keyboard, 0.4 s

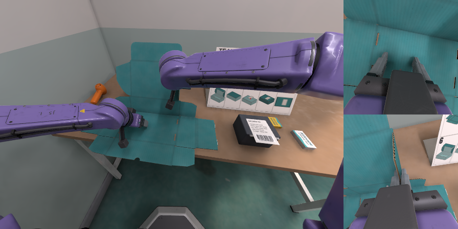R 33 257 441, 11 63 77, 99 0 -15, 7. L -158 405 354, 9 82 56, 99 0 -15, 70. Base. Head 1 45. Camera 426, 0 70 71, 100 0 0

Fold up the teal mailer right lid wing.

R> d7 f11 w50 k8 j1 x7 L> s1
